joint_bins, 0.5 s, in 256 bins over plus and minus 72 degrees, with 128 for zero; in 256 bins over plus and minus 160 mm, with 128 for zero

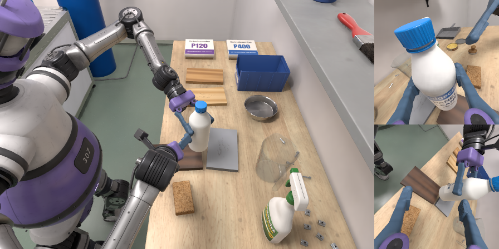R joints 79 40 -63 106 -75 66 -57, 473 -40 220, 5 75 -66, 85 31 43, 100. L joints 107 47 -111 114 41 -16 60, 559 66 206, 60 -71 -36, -77 -64 0, 71. Torso joints 249. Camera 532 -440 779, -2 66 -75, 100 3 0

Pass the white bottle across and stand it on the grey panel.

117 135 125 139 113 98 157 255 133 125 124 123 134 132 126 141 128
